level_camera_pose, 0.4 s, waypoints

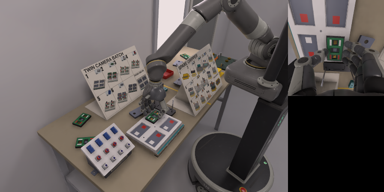R 54 674 786, 0 100 0, -79 0 62, 46, tips 0 -36 176, 30 33 178, 0 33 178, -30 33 178. Base. Camera 739, 0 59 81, 100 0 0
R514669447500600500421500562046t500500500i500500500m500500500r500500500 B500500500

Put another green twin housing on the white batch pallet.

R520644477500600500412500548047i500501500m500501500r500501500
